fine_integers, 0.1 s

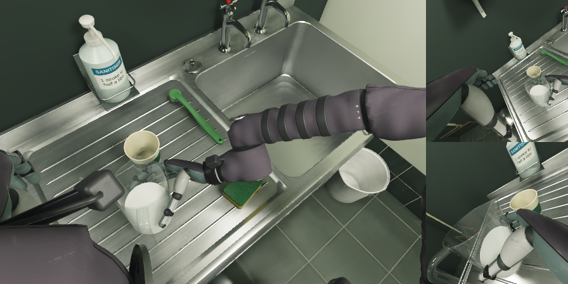R 570 52 997, -10 94 -33, 98 4 -19, 107, tips 14 -17 140, 21 105 140, 4 104 141, -13 103 136, -27 104 121. L 501 168 1295, 0 0 -100, -100 0 0, 114, tips 15 24 137, 21 -109 141, 4 -109 141, -13 -110 136, -28 -111 118. Camera 328 83 1615, 39 -34 -86, -62 -79 3
56993,5186,99741,-14828,-13495,-8361,10673,1394,-1730,13965,2053,10471,14047,359,10414,14068,-1291,10320,13581,-2749,10441,12051,50147,16770,129457,22205,-22207,-20,11420,1504,2438,13741,2106,-10926,14062,395,-10931,14050,-1255,-10999,13594,-2804,-11108,11814

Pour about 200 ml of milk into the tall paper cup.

57614,4829,100426,-14524,-11718,-7334,9094,1566,274,14405,2047,9128,14280,439,9597,14071,-1204,9682,13660,-2754,10444,12049,50144,16776,129451,22206,-22214,-10,11420,1503,2438,13741,2106,-10926,14062,395,-10931,14050,-1255,-10999,13594,-2804,-11108,11814
